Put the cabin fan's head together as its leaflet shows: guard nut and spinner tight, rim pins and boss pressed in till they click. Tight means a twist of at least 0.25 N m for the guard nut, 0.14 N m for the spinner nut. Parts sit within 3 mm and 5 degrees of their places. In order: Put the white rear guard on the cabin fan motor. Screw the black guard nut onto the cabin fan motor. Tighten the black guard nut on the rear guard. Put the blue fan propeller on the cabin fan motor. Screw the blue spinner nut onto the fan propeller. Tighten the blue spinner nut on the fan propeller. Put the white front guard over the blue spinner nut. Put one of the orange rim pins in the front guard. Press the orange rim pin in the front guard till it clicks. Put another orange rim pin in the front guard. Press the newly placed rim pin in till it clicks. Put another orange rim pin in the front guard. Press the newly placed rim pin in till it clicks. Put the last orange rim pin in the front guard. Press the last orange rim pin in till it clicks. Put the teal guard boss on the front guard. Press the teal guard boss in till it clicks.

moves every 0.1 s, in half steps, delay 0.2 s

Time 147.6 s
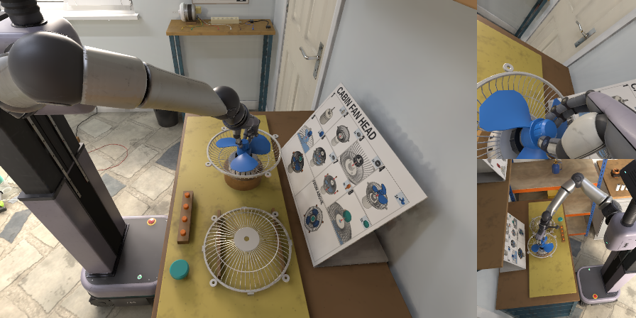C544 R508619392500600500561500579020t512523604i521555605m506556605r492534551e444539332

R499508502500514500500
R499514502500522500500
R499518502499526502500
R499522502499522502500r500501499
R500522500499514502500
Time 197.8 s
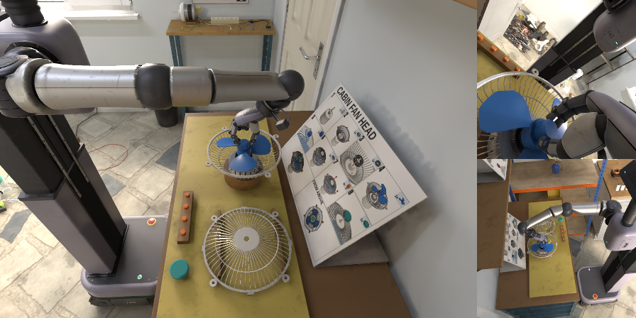C544 R508619391499600500402499519020t511523604i520555605m505556605r491534553e463565368

Ri498484494r500500498
hold
Rr500501498
R498502503501512498500
R498508503501526498500
R498512503500538500500t508532485r500501498
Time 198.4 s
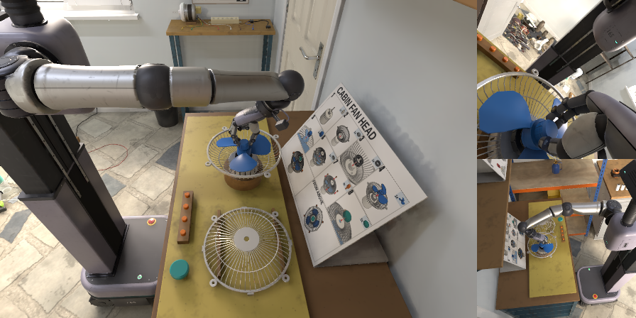C544 R508619391500600500402500520019t510523604i520555605m504556605r491535550e463565368

R498518503500542500500
R498522503500534500500
R499522502
hold
Rt513532486
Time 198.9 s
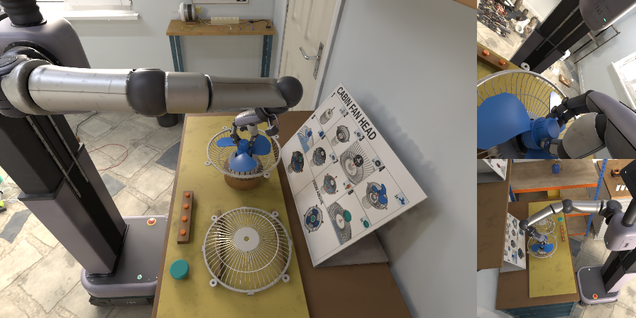C544 R508621392500600501410500543017t508524604i520554604m504554604r491536547e462564362

hold
hold
R500508500499498502500t509520493i498491497m500492497
R498512499t501504500i500498500m500498500
R497510501t500499500i500501500m500501500
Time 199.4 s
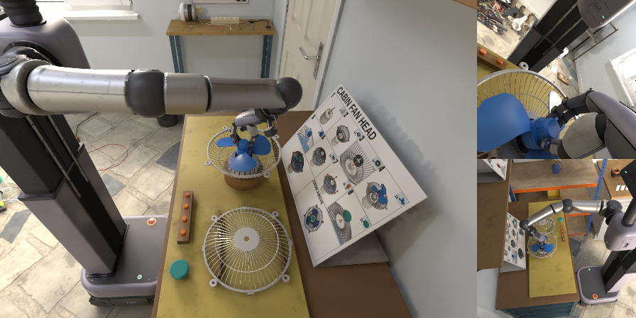C544 R508621392501600501410500544017t508524604i520554604m504554603r491536547e462564361

R497502501t500498500i500502500m500502500
R498484499497502501500t501497500i500504500m500504500
R498470499t502493500i500507501m500507501r500499501
R497472501500502500500t504490500i500510501m500510501r500499504
Rt504493500i499507500m501508501
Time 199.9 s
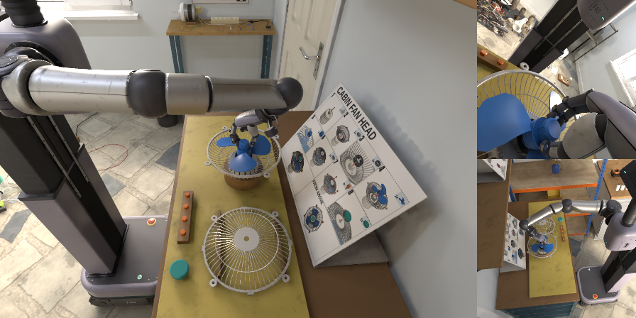C544 R508620392500600500410500543025t507520604i521557604m504558604r491536547e462564361

Ri499504500m501503500r500499505
R499498502t502500500m501500500r500499504
Rr500499504
R499496502t501496500i500504500m500504500
R497482501t501488500i500512500m500513500
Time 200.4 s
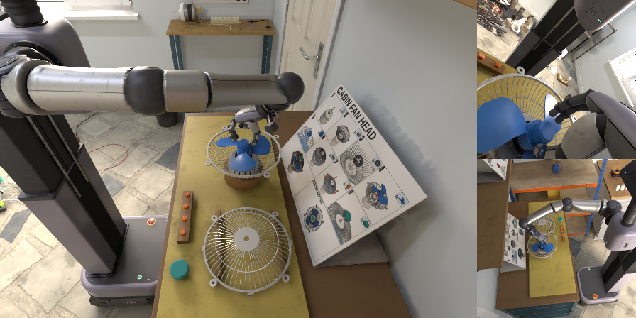C544 R508618392500600500410500544040t511513604i520566605m505565605r491534554e462563360

R497466498499494497500t501481500i500520500m500521500
R493462486498472492500t501480499m500520500
R488470471499446487500m500513500
R484482453496420481500i500505499
R481492442494402477500
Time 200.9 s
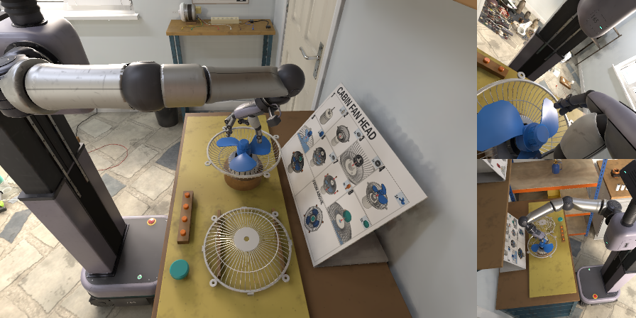C544 R507613390503600500407502535080t513493604i520585605m505586605r491534555e461560359

R481496434489390473500
R481498432483386474500
R481498432478386475500
R481498432475386480500
R481496432472386488500
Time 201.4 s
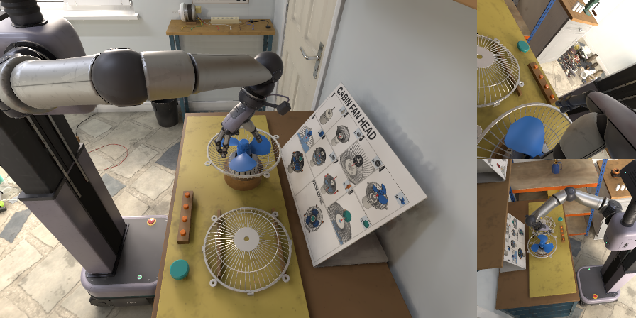C544 R505612376520598502410519460081t513489603i520589604m505589605r491534555e457551349

R483498433468386493500
R483500433468388498500
R484504434468388500500
R484514434471386507500
R485530432475386512500
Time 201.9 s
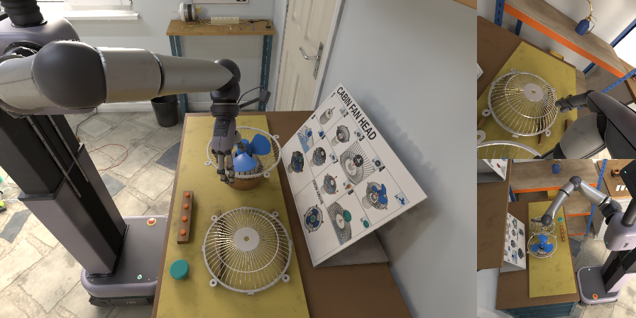C544 R502612361526596502475509404081t513489603i520589604m505589605r491534555e447543335

R485544432481384518500
R487552433484384520500
R488554436489390519500e398560415
R488550443493400517500
R489546452497416515500
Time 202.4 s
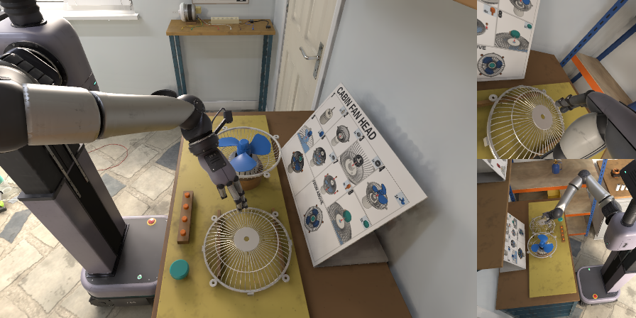C544 R499620345512599505559497419081t513489603i520589604m505589605r491534555e431546317

R494542462499432512500
R497538476500456507500
R498532489
hold
R499508502
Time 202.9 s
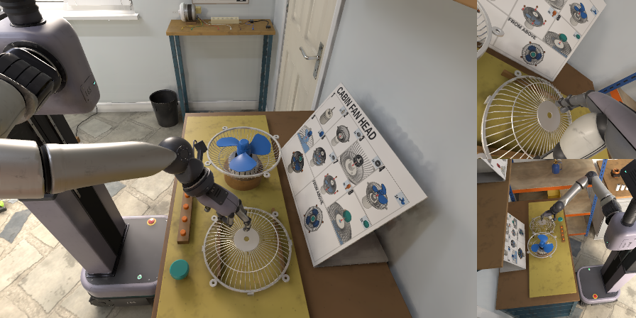C544 R497630336500600507592503461081t513489603i520589604m505589605r491534555e416556306

R499502502500500500500
hold
hold
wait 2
R501496503
R503496502
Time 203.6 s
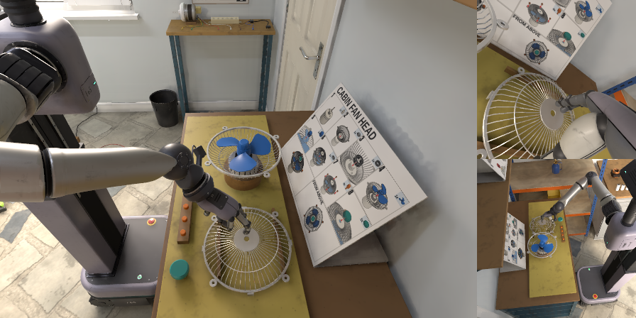C544 R497632336499600507592503462081t513489603i520589604m505589605r491534555e416557306

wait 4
Ri499508496
Ri500506497
Ri500506497
Ri501506497
hold
Ri501506497
